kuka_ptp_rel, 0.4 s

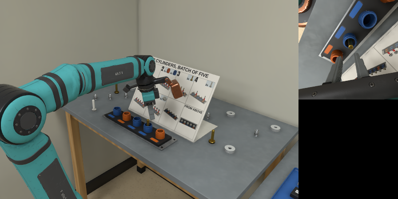R joints -35 -20 118 -8 75 54, 419 217 106, 17 -5 -98, 30 96 0, 28. Base. Camera 12 -708 664, 35 83 -43, 92 -39 1

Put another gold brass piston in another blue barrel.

PTP_REL {A1 13.94, A2 4.34, A3 -4.13, A4 6.02, A5 4.29, A6 -5.49}
